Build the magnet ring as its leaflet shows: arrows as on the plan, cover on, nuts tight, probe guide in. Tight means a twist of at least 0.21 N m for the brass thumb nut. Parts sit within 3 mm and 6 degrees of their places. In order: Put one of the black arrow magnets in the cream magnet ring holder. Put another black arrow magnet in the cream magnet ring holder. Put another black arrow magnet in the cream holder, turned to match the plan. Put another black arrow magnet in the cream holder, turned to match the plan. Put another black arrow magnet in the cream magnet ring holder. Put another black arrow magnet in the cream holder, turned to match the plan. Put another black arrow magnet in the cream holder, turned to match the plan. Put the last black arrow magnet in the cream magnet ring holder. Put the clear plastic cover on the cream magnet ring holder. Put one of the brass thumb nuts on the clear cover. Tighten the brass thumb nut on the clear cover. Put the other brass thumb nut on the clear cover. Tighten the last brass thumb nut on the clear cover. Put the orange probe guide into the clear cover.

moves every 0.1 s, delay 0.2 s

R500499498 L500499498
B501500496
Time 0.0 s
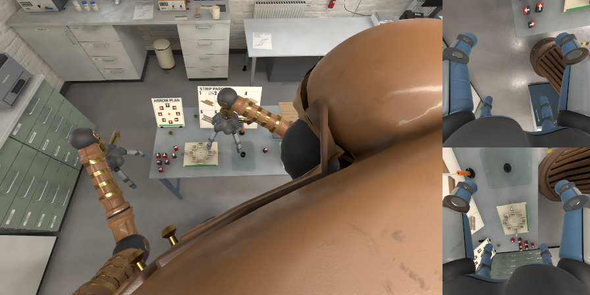C563 R507702370500600500421500439195t500390679i609500679m500609679r391500679e597648320 L382703327500600500579500561195t500610679i610500679m500390679r390500679e427667238 E462562

B505500487
B511500474
B516500462
B520499451
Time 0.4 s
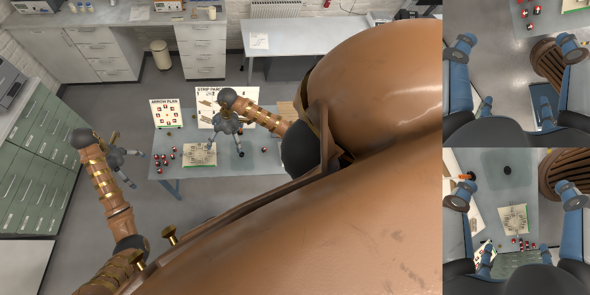C563 R510702371500600500419500441195t500390679i609500679m500609679r391500679e598648320 L384703331500600500581500559195t500610679i610500679m500390679r390500679e426667242 E462562

B524499442
B527499435
B529499430
B529498427
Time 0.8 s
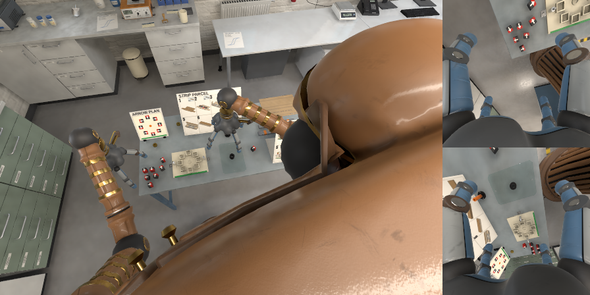C562 R512702380500600500418500443195t500390679i609500679m500609679r391500679e600647325 L385702342500600500582500557195t500610679i610500679m500390679r390500679e426666252 E462562

B529498426
B529498428
B527499433
B524499440
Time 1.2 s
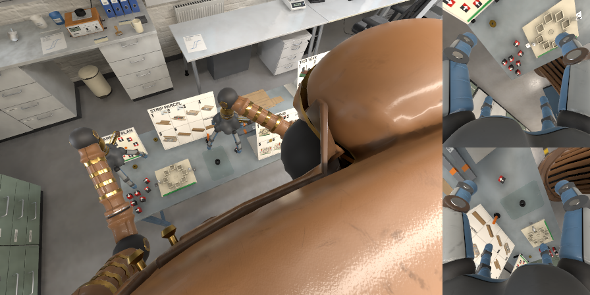C563 R516705374500600500418500443195t500390679i609500679m500609679r391500679e604651320 L390706336500600499582500558195t500610679i610500679m500390679r390500679e431670246 E462562

B521499448
B517500458
B512500470
B507500483
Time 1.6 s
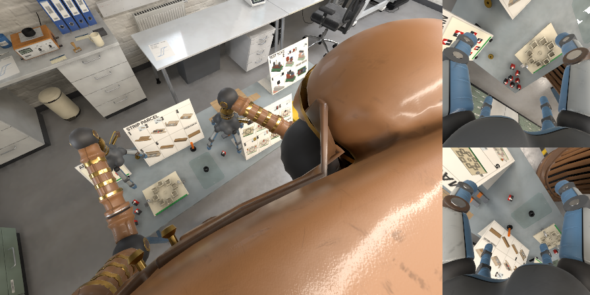C562 R504702376500600500420500440195t500390679i609500679m500609679r391500679e593648325 L379703333500600499580500560195t500610679i610500679m500390679r390500679e423667242 E462562

hold
hold
hold
hold
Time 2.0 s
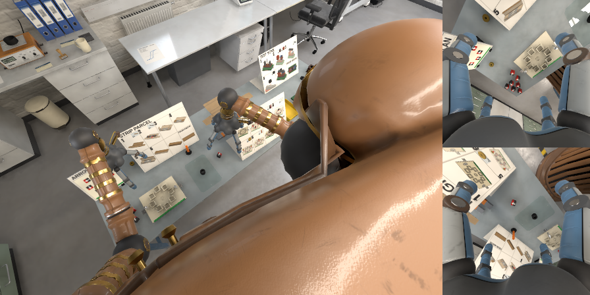C563 R503703374500600500421500438195t500390679i609500679m500609679r391500679e594649324 L379704328500600499578501562195t500610679i610500679m500390679r390500679e426668241 E462562

hold
E501500
E514500
E541501
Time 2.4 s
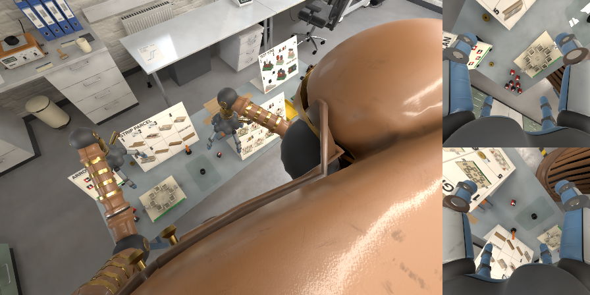C563 R503703375500600500421500438195t500390679i609500679m500609679r391500679e594649326 L379704329500600500578500562195t500610679i610500679m500390679r390500679e425668242 E462562

L500499497 E575502
E601502
E612503
E603502
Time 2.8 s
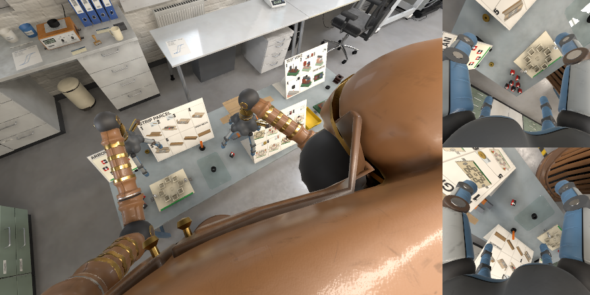C562 R524700374500600500414500449195t500390679i609500679m500609679r391500679e607646313 L394701345500600500586500551195t500610679i610500679m500390679r390500679e428665252 E474562

E576502
hold
hold
hold
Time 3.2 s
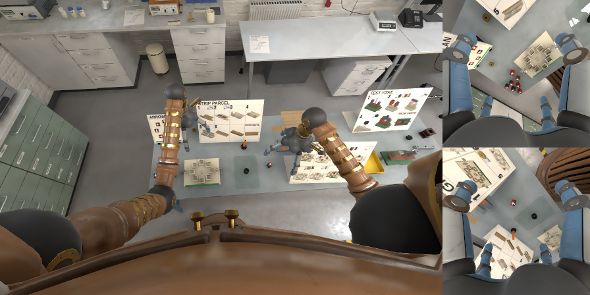C562 R584697351500600500400500494195t500390679i609500679m500609679r391500679e631643259 L456698384500600500600500507195t500610679i610500679m500390679r390500679e444662286 E498563

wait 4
Li502500500r498500499
Li510500496r490500496
Li521500490r483500492
Li524500487r477500487
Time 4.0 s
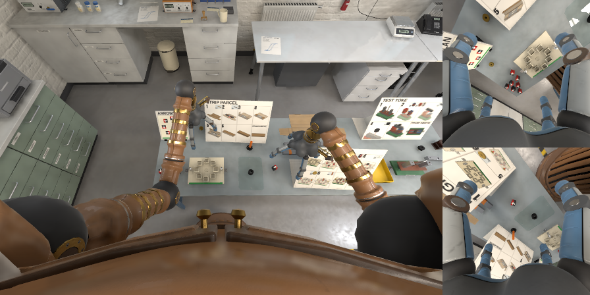C563 R590702342500600500400500500195t500390679i609500679m500609679r391500679e631648247 L464703382500600500600500501195t500610679i612500679m500390679r389500678e446667285 E500563

Li523500485r477500486
Li515500489r481500487
Li510500492r488500491
hold
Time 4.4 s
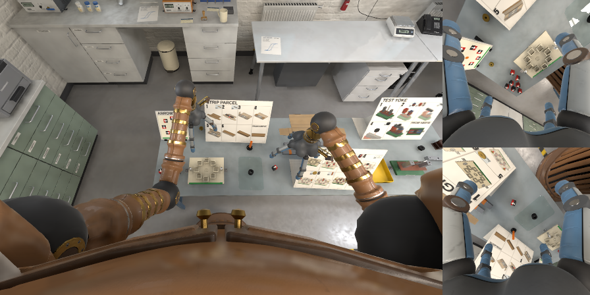C563 R590702342500600500400500500195t500390679i609500679m500609679r391500679e631648247 L464703382500600500600500501195t500610679i639500664m500390679r362500664e446667285 E500563

Lr498500498
L498500498t500495500m500505500
L497501497
L496503495500499500500t500491500m500509500
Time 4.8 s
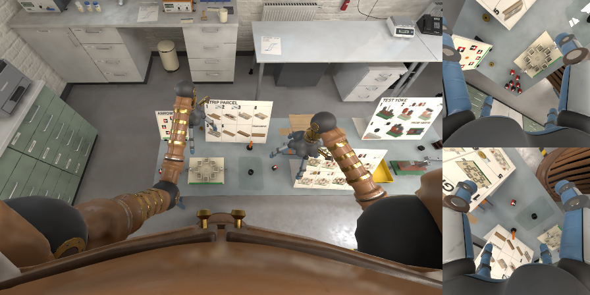C563 R590702342500600500400500500195t500390679i609500679m500609679r391500679e631648247 L464703382500600500600500501195t500609679i646500658m500390679r354500658e446667285 E500563

L494506493500498500500t500490500m500511500
L491510490500497500500t500491500m500511500
L488513487500496500500t500493500m500511500
L486515484500496500500t500495500m500511500
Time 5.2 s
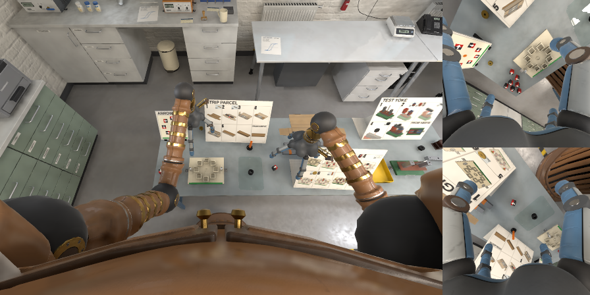C563 R590702342500600500400500500195t500390679i609500679m500609679r391500679e631648247 L461706379500600499600500503171t500596679i646500658m500405679r354500657e445669281 E500563

L484518481500496500500t500495500m500511500
L482520480500496500500t500494500m500511500
L481522479501496500500t500492500m500511500
L480524478501496500500t500492500m500511500
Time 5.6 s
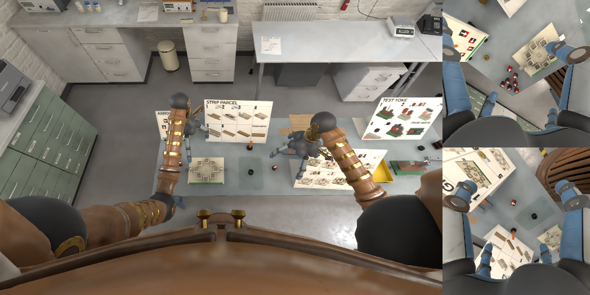C563 R590702342500600500400500500195t500390679i609500679m500609679r391500679e631648247 L455715372500600499600500510151t500589679i646500658m500418679r354500657e443671272 E500563

L480524477500496500500t500492500m500512500
L480523478500496500500t500492500m500512500
L479524479500496500500t500492500m500512500
L479524478500496500500t500492500m500512500
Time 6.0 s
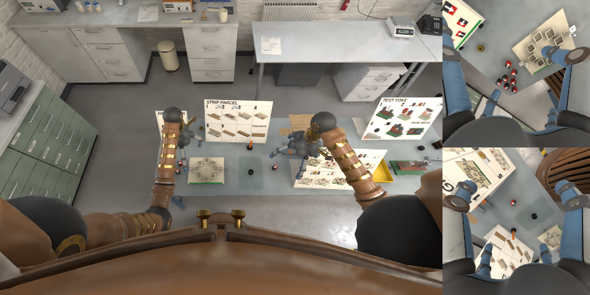C563 R590702342500600500400500500195t500390679i609500679m500609679r391500679e631648247 L448724364500600500599500515129t500579679i646500658m500431679r354500657e441673263 E500563

L480523478500496500500t500492500m500512500
L480523478500496500500t500489500m500512500
L481525479500495500500t500488500m500513500
L483527482501495500500t500488500m500513500
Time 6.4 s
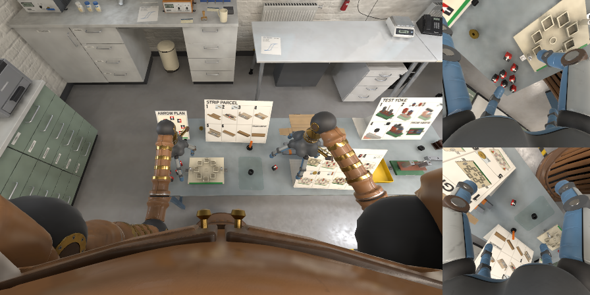C563 R590702342500600500400500500195t500390679i609500679m500609679r391500679e631648248 L439735355500600499598500521104t500569679i646500658m500445679r354500657e438674252 E500563

L486529485501496500500t500487500m500513500
L489529489500496500500t500487500m500513500
L493525493500496500500t500487500m500513500
L496521496500497500500t500487499m500506499
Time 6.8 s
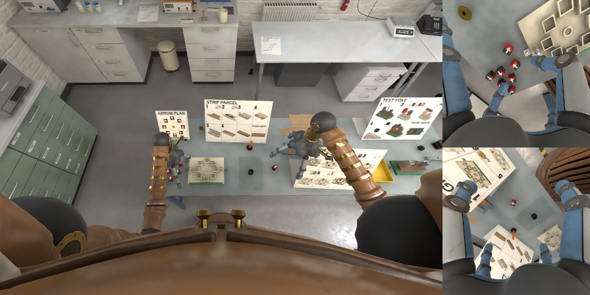C563 R590702342500600500400500500195t500390679i609500679m500609679r391500679e631648248 L432749347500600499596500529068t500550679i646500658m500463679r354500657e437674243 E500563

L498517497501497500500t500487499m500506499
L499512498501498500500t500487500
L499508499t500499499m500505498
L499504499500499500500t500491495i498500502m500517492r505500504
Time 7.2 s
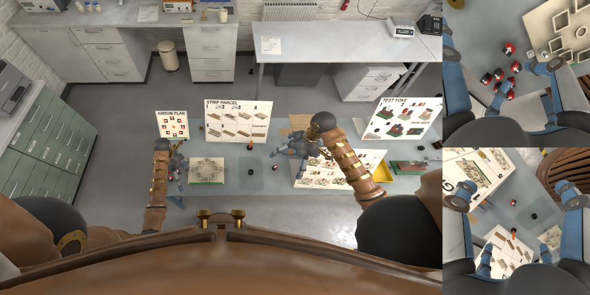C563 R590703342500600500400500500195t500390679i609500679m500609679r391500679e631648248 L431757346500600500594500533042t500533679i646500658m500471679r354500657e437674242 E500563

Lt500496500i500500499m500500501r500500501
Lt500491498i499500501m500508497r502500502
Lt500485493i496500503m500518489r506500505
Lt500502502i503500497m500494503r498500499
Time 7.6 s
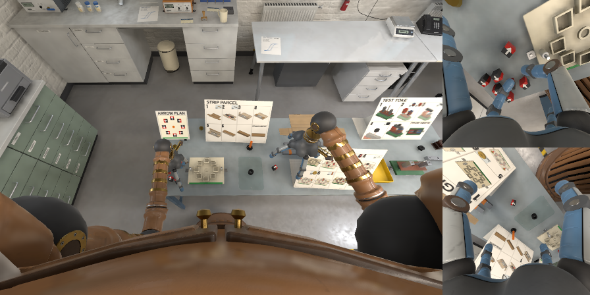C563 R590702342500600500400500500195t500390679i609500679m500609679r391500679e631648248 L431758346500600499594500534029t500527677i643500660m500479676r356500659e437674243 E500563

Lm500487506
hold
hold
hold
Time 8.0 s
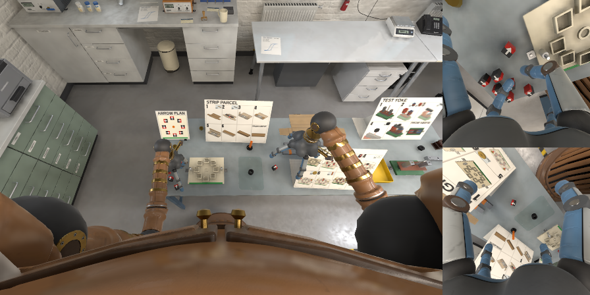C563 R590702342500600500400500500195t500390679i609500679m500609679r391500679e631648248 L431758346500600499594500534033t500527679i645500658m500475678r355500658e437674243 E500563

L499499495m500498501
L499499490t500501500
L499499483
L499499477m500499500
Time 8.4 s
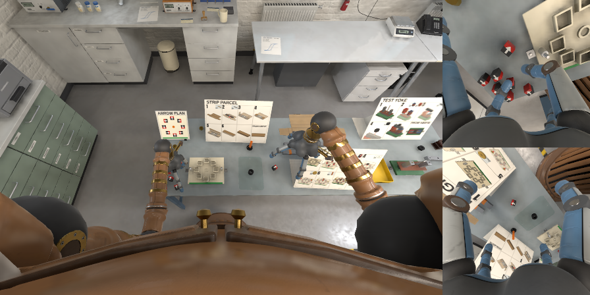C563 R590703342500600500400500500195t500390679i609500679m500609679r391500679e631648248 L431758345500600499594500534036t500528679i646500658m500472679r354500658e437674242 E500563

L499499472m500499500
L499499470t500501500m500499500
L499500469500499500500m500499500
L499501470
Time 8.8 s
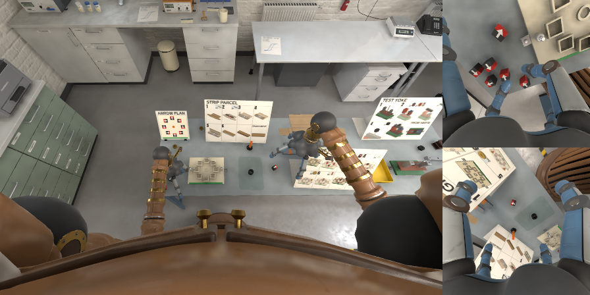C563 R590702342500600500400500500195t500390679i609500679m500609679r391500679e631648248 L431757333500600500594500534039t500529679i646500658m500471679r354500658e436673229 E500563

L499505474
L499510478t500501500m500499500
L499510486
L499508494m500499500
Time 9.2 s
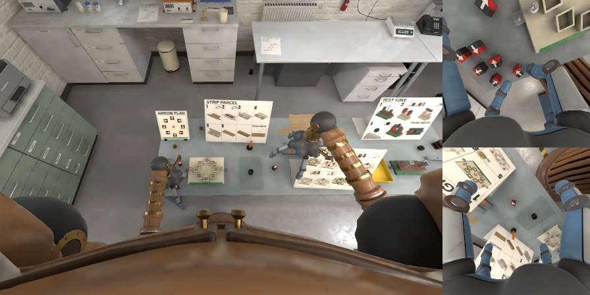C563 R590702342500600500400500500195t500390679i609500679m500609679r391500679e631648248 L431760322500600500594500535040t500530679i646500658m500470679r354500658e436671219 E500563

L499505499
hold
hold
L499499498
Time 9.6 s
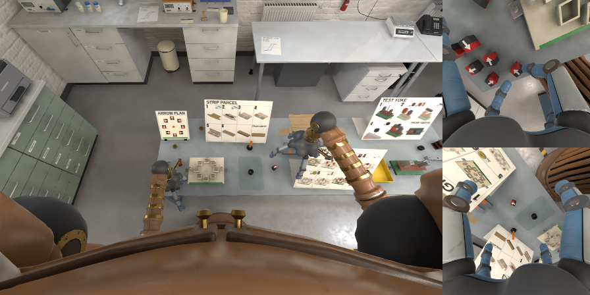C563 R590703342500600500400500500195t500390679i609500679m500609679r391500679e631648248 L431762321500600500594500535042t500531679i646500658m500470679r354500658e436671218 E500563

L499500498501500500500
L499503499
L499507500
L499512501
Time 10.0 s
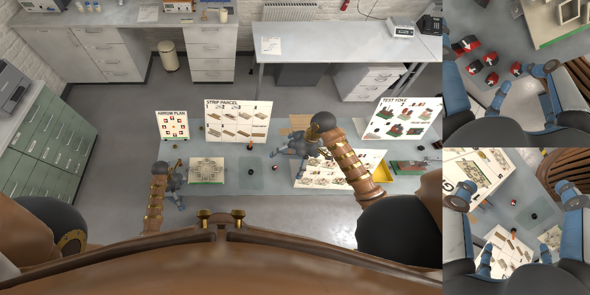C563 R590702342500600500400500500195t500390679i609500679m500609679r391500679e631648248 L431763320500600500594500535042t500531679i646500658m500470679r354500658e436671218 E500563

L499514501
L499512500500499500500
L499509499
hold
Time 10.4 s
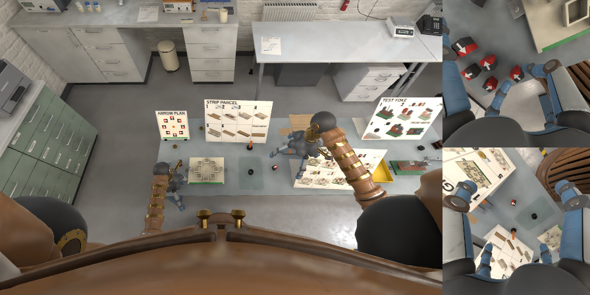C563 R590703342500600500400500500195t500390679i609500679m500609679r391500679e631648248 L431768321500600500593500536042t500531679i646500658m500470679r354500658e436671220 E500563

hold
hold
hold
Lt500497500m500503500
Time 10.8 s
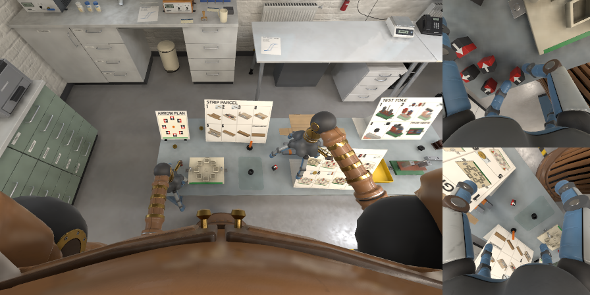C563 R590702342500600500400500500195t500390679i609500679m500609679r391500679e631648248 L431769321500600500593500536042t500531679i646500658m500470679r354500658e436671220 E500563

Lt500495500m500506500
Lt500495500
Lt500495500m500506500
Lt500495500m500506500
Lt500495500m500506500
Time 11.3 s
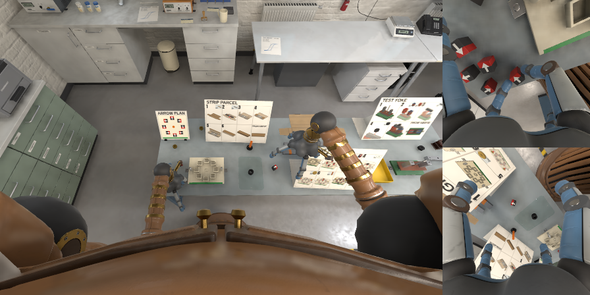C563 R590703342500600500400500500195t500390679i609500679m500609679r391500679e631648248 L431769321500600500593500536031t500526679i646500658m500475679r354500658e436671220 E500563

Lt500494500m500506500
Lt500499499m500504499
Lt500493495i498500502m500512493r502500502
L499501499t500485491i493500506m500522486r506500505
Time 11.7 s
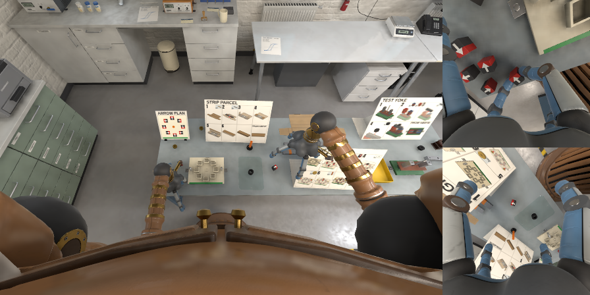C563 R590703342500600500400500500195t500390679i609500679m500609679r391500679e631648248 L431769321500600500593500536022t500521680i646500658m500479680r354500658e436671220 E500563

Lt500479488i492500506m500529481r507500506
Li492500506m500527482r508500506
Li492500506r508500506
Li492500505r508500506
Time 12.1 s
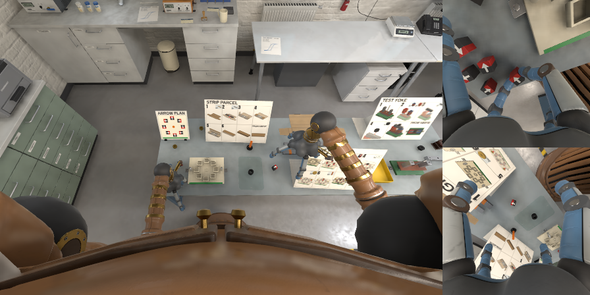C563 R590703342500600500400500500195t500390679i609500679m500609679r391500679e631648248 L431770321500600500593500536019t500520678i638500664m500482678r360500663e436671220 E500563

Li492500505r508500505
Li492500505r508500505
L499497499i492500505r508500505
L499493499i491500505r508500505
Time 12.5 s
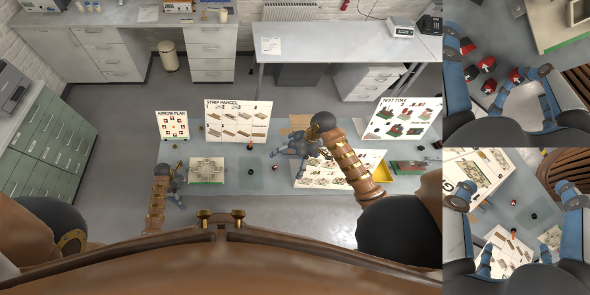C563 R590703342500600500400500500195t500390679i609500679m500609679r391500679e631648248 L431770321500600500593500536019t500520678i629500670m500482678r370500670e436671220 E500563

L499489499i491500504
L499484499500501499500i493500503e496499497
L500478500500502499500
L503474500500504500500
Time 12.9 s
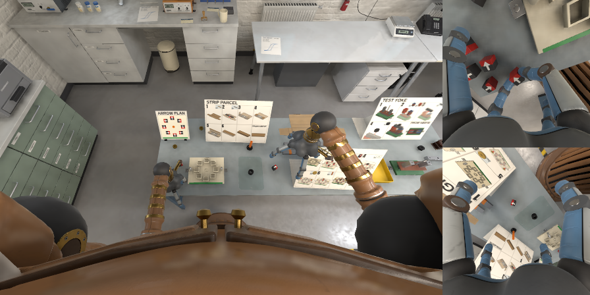C563 R590703342500600500400500500195t500390679i609500679m500609679r391500679e631648248 L431767321500600500593500536019t500520678i620500675m500482678r378500675e436671219 E500563

L512475503500506500500
L522479506500507500500
L529488509500507500500
L533496510500507500500
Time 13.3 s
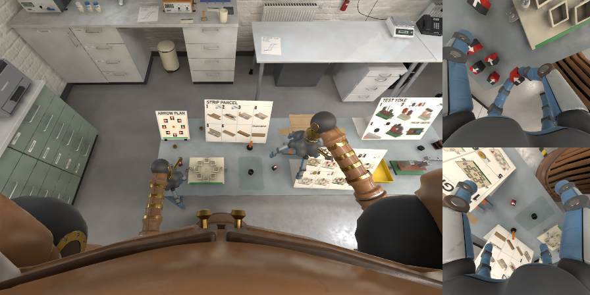C563 R590702342500600500400500500195t500390679i609500679m500609679r391500679e631648248 L435755322500600501596499529019t500520678i616500676m500482678r379500675e435671218 E500563

L535500510499508500500
L535500510500508500500
L535500509500507499500
L534499509500507499500
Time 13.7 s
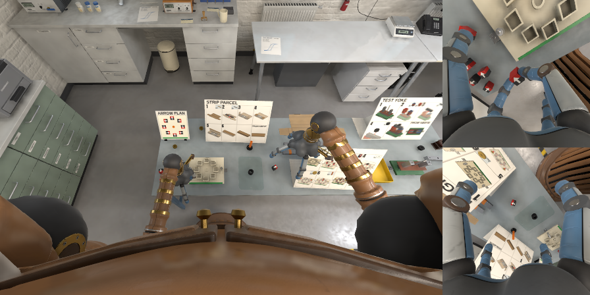C563 R590703342500600500400500500195t500390679i609500679m500609679r391500679e631648248 L448754326500600500598500519019t500520678i616500676m500482678r379500675e435672223 E500563

L534499509500508499500
L533500509500507499500
L528505508500506500500
L522511506501505500500
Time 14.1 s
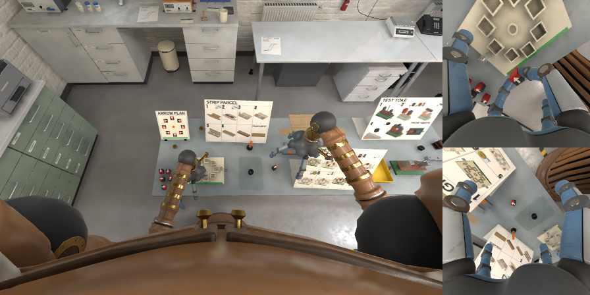C563 R590703342500600500400500500195t500390679i609500679m500609679r391500679e631648248 L466754331500600500600500506019t500520678i616500676m500482678r379500675e437673232 E500563

L514514503
L506513501
L501510499500500499500
L499506498
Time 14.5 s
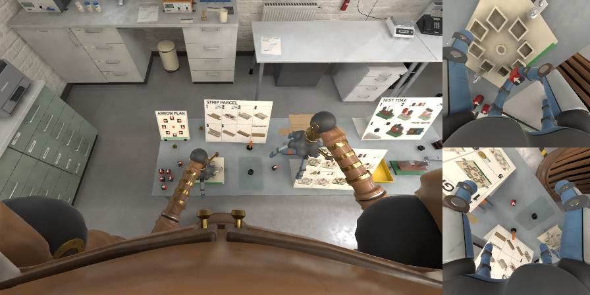C563 R590703342500600500400500500195t500390679i609500679m500609679r391500679e631648248 L474758334499600500600501500019t500520678i616500676m500482678r379500675e437674236 E500563

L499502499
hold
hold
L499502499t500473482m500537472
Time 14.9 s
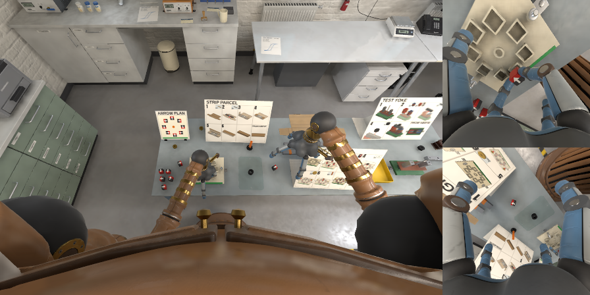C563 R590703342500600500400500500195t500390679i609500679m500609679r391500679e631648248 L475762334500600500600500500019t500520678i616500676m500482678r379500675e438674237 E500563

L500504499t500472481m500539470
L500504499m500540469
L500503499t500472481
L499502499
hold
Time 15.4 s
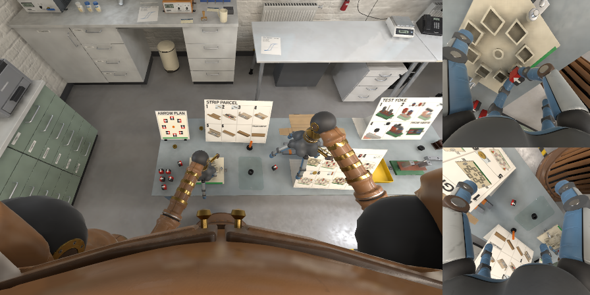C563 R590703342500600500400500500195t500390679i609500679m500609679r391500679e631648248 L475763334500600500600500500018t500519678i616500676m500482678r379500675e438674237 E500563

hold
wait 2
L499500500
L499501500500499500500
L499501500
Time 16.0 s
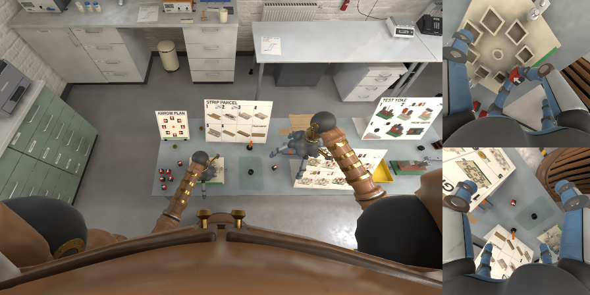C563 R590703342500600500400500500195t500390679i609500679m500609679r391500679e631648248 L475764334500600500600500500018t500519678i616500676m500482678r379500675e438674237 E500563

L500502499
L500503499
L499504500
L499504499
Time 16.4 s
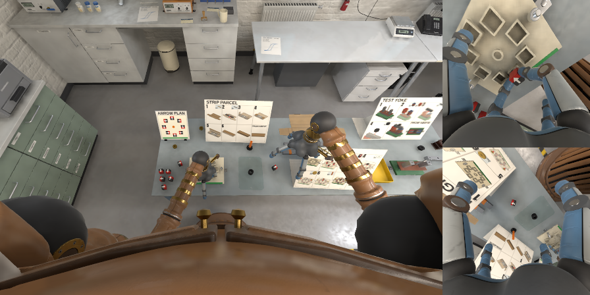C563 R590703342500600500400500500195t500390679i609500679m500609679r391500679e631648248 L475765334500600500600500501018t500519678i616500676m500482678r379500675e438674238 E500563

L499503499
L499503499
L499503499
L499499499
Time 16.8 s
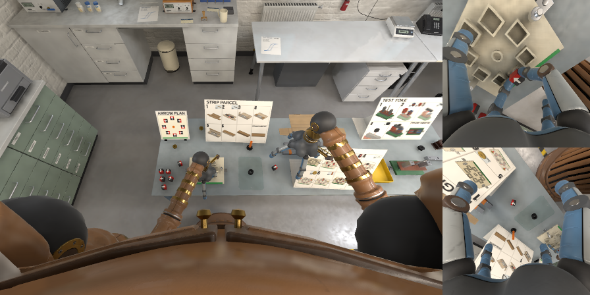C563 R590703342500600500400500500195t500390679i609500679m500609679r391500679e631648248 L475767334500600500600500501018t500519678i616500676m500482678r379500675e438674238 E500563

hold
hold
hold
hold
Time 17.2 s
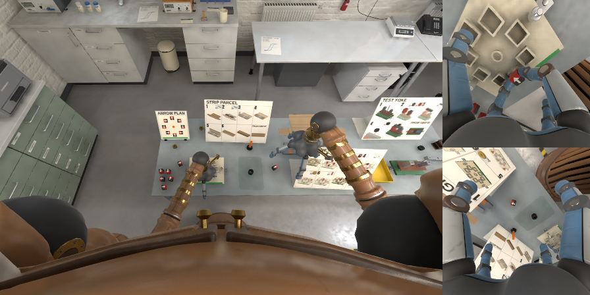C563 R590703342500600500400500500195t500390679i609500679m500609679r391500679e631648248 L475767334500600500600500501018t500519678i616500676m500482678r379500675e438674238 E500563

hold
Lt500483490m500524485
Lt500498499m500503499
Lt500501500m500499500
Lt500501500m500499500
Lt500502499m500499499
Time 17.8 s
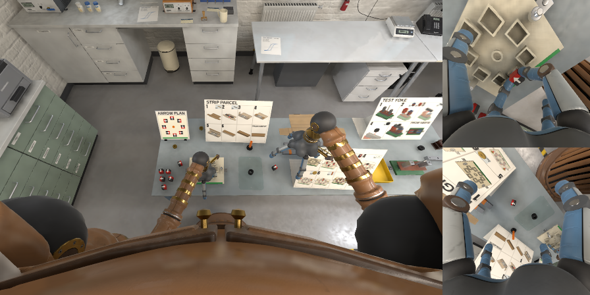C563 R590703342500600500400500500195t500390679i609500679m500609679r391500679e631648248 L475766334500600500600500501020t500520678i616500676m500481679r379500675e438674238 E500563

Lt500502499m500499499
Lt500506500i511500495m500493499r491500494
Li520500489m500493500r486500491
Lt500503501i520500488m500495501r481500487
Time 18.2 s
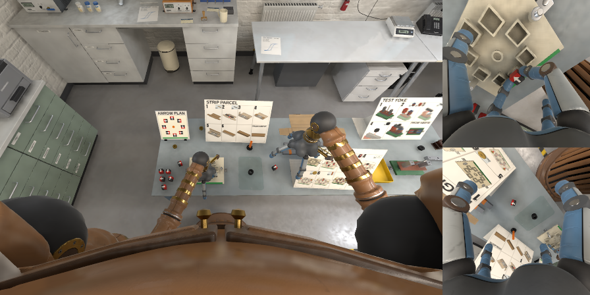C563 R590703342500600500400500500195t500390679i609500679m500609679r391500679e631648248 L475766334500600500600500501025t500523678i616500676m500479679r379500675e438674238 E500563

Li516500489r484500489
Li511500491r489500492
Li507500494r494500495
Li504500496
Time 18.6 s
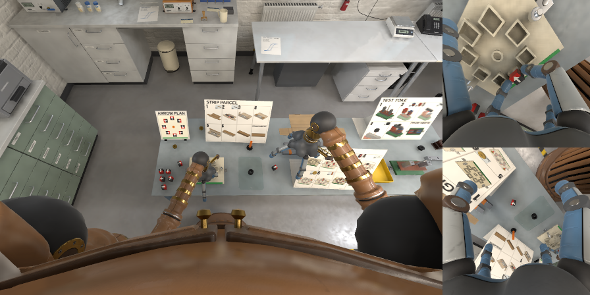C563 R590703342500600500400500500195t500390679i609500679m500609679r391500679e631648248 L475766334500600500600500501035t500527679i640500663m500472679r359500662e438674238 E500563

Lr498500498
Li502500499
Lt500501501
L500499499r497500497
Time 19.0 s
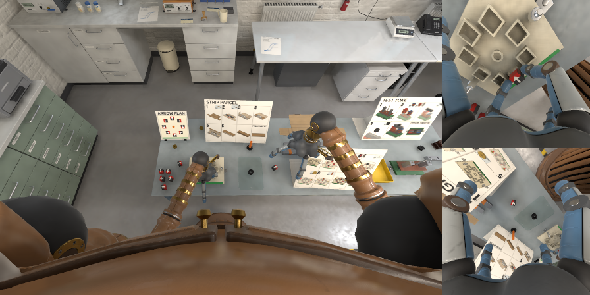C563 R590703342500600500400500500195t500390679i609500679m500609679r391500679e631648248 L475766334500600500600500501035t500527679i645500658m500472679r356500659e438674238 E500563

L500497499
L499495499t500501500
L499492499
L499490499
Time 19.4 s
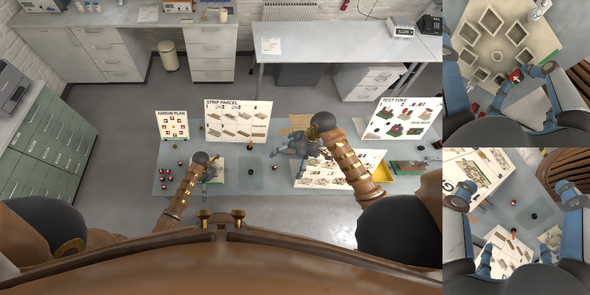C563 R590703342500600500400500500195t500390679i609500679m500609679r391500679e631648248 L475766334500600500600500501036t500528680i646500657m500472679r356500660e438674238 E500563

L499488499500501500500
L498487499500503500500t500499500
L497485499500506500500
L495483499500509500500
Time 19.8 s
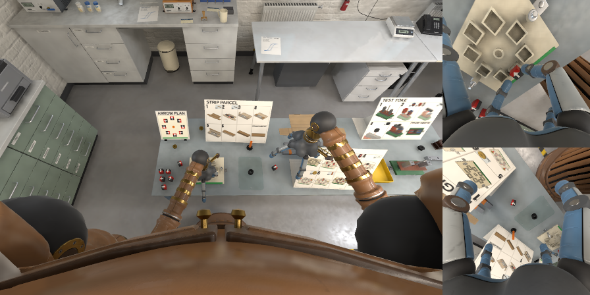C563 R590703342500600500400500500195t500390679i609500679m500609679r391500679e631648248 L475761334500600500600500500037t500528679i646500657m500472679r356500660e438674237 E500563

L491482499500512500500
L485484499500514500500
L480489499500516500500
L477494500500518500500
